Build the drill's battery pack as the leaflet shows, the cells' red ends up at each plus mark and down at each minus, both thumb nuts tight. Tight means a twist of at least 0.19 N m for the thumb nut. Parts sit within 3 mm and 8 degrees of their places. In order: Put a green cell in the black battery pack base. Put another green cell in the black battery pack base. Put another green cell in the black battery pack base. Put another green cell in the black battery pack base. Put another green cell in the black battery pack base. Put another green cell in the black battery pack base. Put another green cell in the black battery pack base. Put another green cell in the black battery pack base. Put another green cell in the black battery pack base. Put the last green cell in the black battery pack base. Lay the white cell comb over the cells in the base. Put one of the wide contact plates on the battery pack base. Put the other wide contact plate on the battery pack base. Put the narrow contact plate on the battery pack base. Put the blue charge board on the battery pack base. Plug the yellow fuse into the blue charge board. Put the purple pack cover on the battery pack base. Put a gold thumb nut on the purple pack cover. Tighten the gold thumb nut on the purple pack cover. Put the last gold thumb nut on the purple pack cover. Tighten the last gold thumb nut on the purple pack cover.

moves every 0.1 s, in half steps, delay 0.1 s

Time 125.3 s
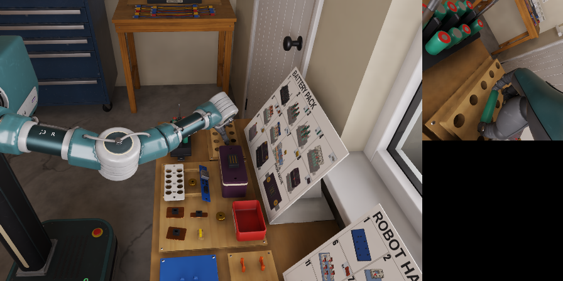C541 R511681463530595508473500596040t515510624i515586626m506545563r490542556l478542551e446630383

R494504502
R496500501
hold
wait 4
R496500501
R496502501
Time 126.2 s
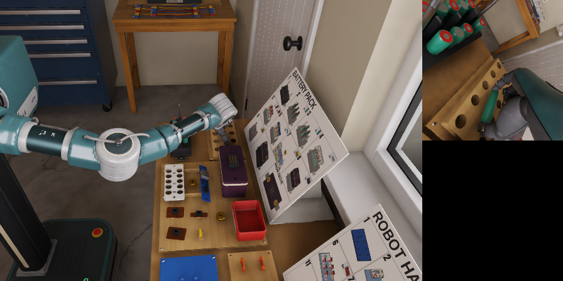C541 R511681463530595508473500596040t515510624i515586626m506545563r490542556l478542551e446630383

hold
hold
R499500503
hold
R497502503
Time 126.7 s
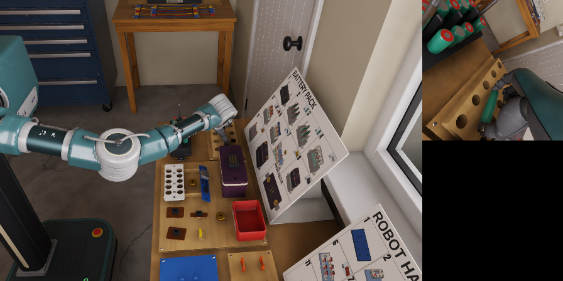C541 R511682464530595508473500596040t515510624i515586626m506545563r490542556l478542551e446631383

R496502501
hold
R498502501
hold
R498498501
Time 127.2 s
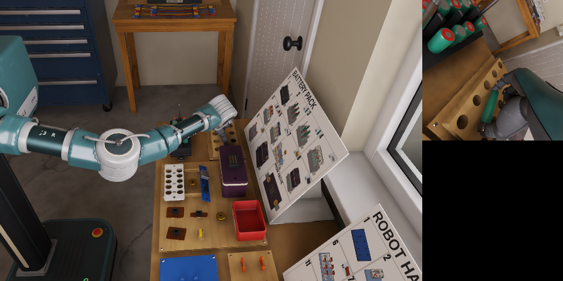C541 R511683464530595508473500596040t515510624i515586626m506545563r490542556l478542551e446631383

hold
hold
hold
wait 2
R496500501t500507500i500493500r500501499
Rt500503500i500497500
